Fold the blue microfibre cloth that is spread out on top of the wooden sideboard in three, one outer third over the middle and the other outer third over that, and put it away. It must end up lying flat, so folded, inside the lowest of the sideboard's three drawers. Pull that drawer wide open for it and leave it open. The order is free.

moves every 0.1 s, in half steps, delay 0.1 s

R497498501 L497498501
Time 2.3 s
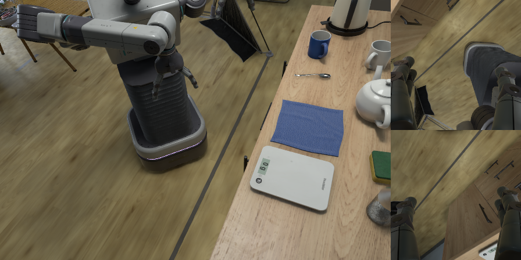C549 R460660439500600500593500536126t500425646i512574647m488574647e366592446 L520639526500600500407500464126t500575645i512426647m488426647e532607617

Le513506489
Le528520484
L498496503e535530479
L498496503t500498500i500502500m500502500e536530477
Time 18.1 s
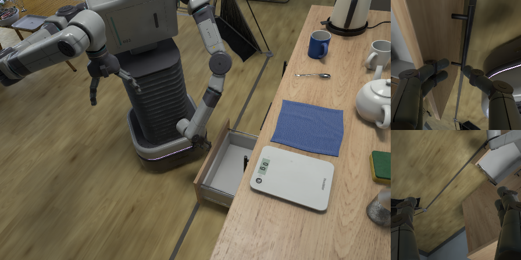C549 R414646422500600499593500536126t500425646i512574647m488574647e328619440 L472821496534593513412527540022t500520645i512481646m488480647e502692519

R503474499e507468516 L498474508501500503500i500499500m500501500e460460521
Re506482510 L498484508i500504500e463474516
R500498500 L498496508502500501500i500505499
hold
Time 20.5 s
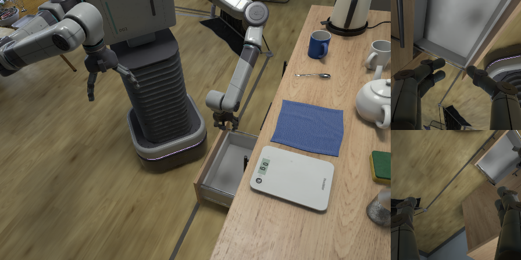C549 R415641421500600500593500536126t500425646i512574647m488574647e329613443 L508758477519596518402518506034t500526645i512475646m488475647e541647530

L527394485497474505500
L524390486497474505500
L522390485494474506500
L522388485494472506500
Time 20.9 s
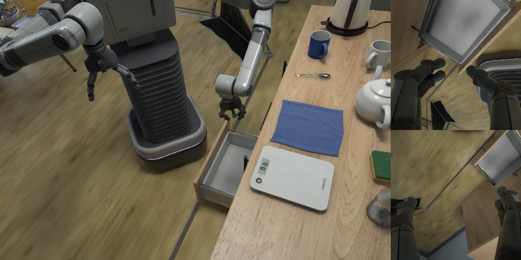C549 R415641422500600500593500536126t500425646i512574647m488574647e329613443 L514736474512598518402515487034t500526645i512475646m488475647e548638537

L520390489495472504500
L519390490495472504500e514460520
L519392490495474504500
L519390490495474504500
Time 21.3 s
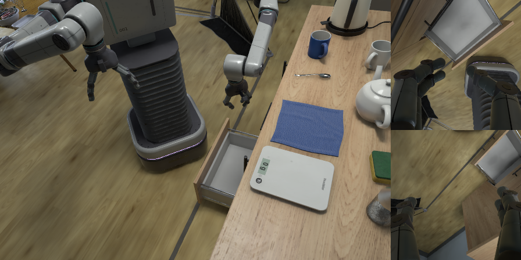C549 R415641422500600500593500536126t500425646i512574647m488574647e329613443 L518713471505599515406510467034t500526645i512475646m488475647e553629545

L516390493494472503500
L515388494494472503500
L516390495494472503500
L517392494494472503500
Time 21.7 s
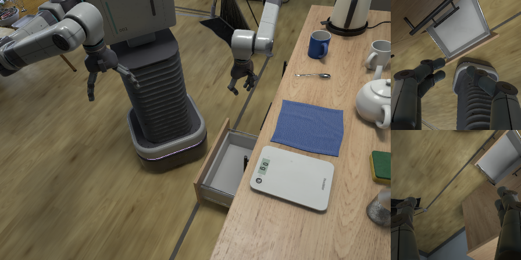C549 R415641422500600500593500536126t500425646i512574647m488574647e329613443 L522690468500599511415505448034t500526645i512475646m488475647e555622550

L524390491494472503500e503468506
L532394484493472501500e500468500
L545400477493472501500e498472495
L555408472493474501500
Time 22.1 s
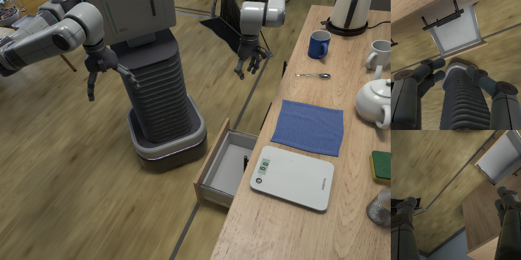C549 R415641422500600500593500536126t500425646i512574647m488574647e329613443 L527668466496600505427501432034t500526645i512475646m488475647e556616553

L564422468495478502500
L573430461496480500500
L580438456494480499500
L584448453494480499500
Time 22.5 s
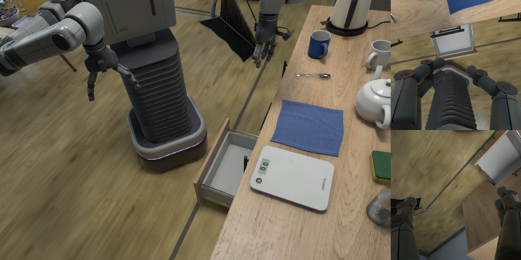C549 R415641422500600500593500536126t500425646i512574647m488574647e329613443 L541651459495600500440497420034t500526645i512475646m488475647e556611551

L586454454494484499500
L588458454497484498500
L589460452497484498500
L585464452495486497500
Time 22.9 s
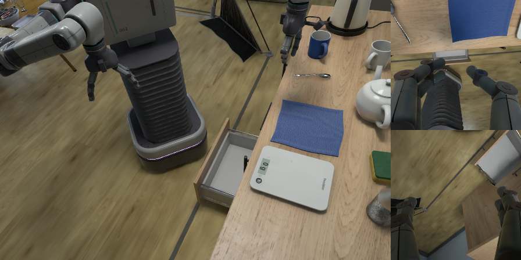C549 R415641422500600500593500536126t500425646i512574647m488574647e329613443 L560642448495600496450494413034t500526645i512475646m488475647e553607542

L585464452495486497500
L578466457495488497500
L554474469495490497500
L533482482498494496500
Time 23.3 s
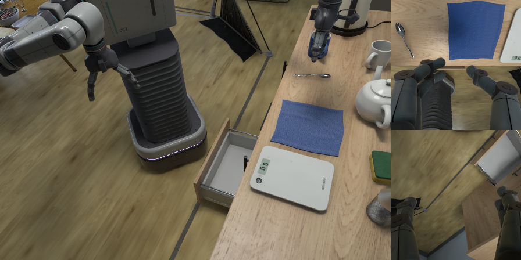C549 R415641422500600500593500536126t500425646i512574647m488574647e329613443 L578635438495600493459491409034t500526645i512475646m488475647e544601527

L515490494
hold
hold
L496498502
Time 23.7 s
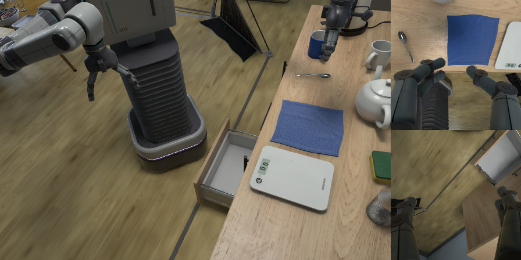C549 R415641422500600500593500536126t500425646i512574647m488574647e328613443 L583633436496600492462491408034t500526645i512475646m488475647e539598520

hold
hold
R499500502 L494500503
R499512502e508524493 L496512502e499516490
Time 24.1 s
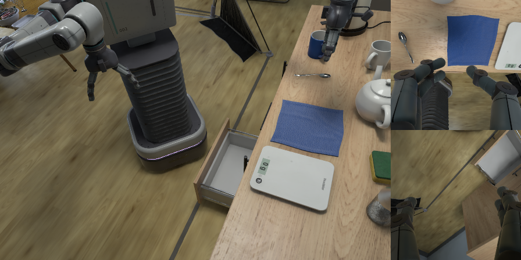C549 R415641422500600500593500536126t500425646i512574647m488574647e328613443 L583633435497600492462491408034t500526645i512475646m488475647e539598520

R497528501502500501500e510548487 L496530502e508534491
R499544497e510562483 L497548501502500501500e516550493
R502552497e506566481 L498556499e522560498
R500550500e506566481 L499550502e523562497
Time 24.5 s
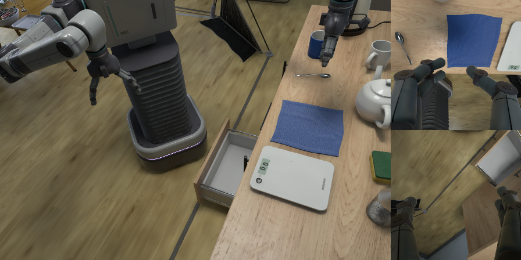C549 R415647421500600501593500536126t500425646i512574647m488574647e329621441 L583639435496600492462492408034t500526645i512475646m488475647e542605521

R496538502500500500500e506560481 L498536503e518554496
R496528502e506552481 L495526504e516546493
R496534502e507556479 L495532504500500500500e515552490
R497538501e507556479 L496538502e516558488
